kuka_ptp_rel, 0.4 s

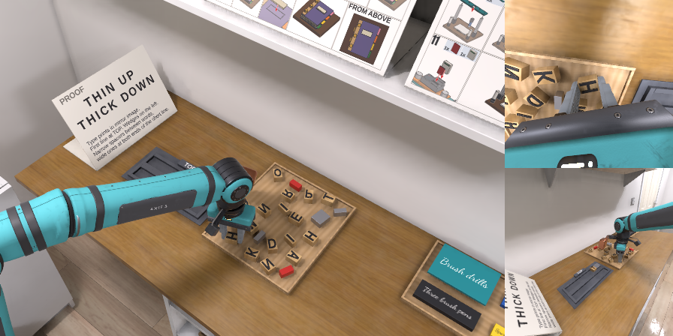R joints 27 5 103 0 71 -41, 629 -285 29, 0 0 -100, -25 97 0, 33. Base. Camera 13 -717 1137, 57 34 -75, 52 -85 1

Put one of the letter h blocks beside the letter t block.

PTP_REL {A1 -0.08, A2 -0.20, A3 -1.21, A4 0.03, A5 1.49, A6 0.07}
GRIP(28.4)
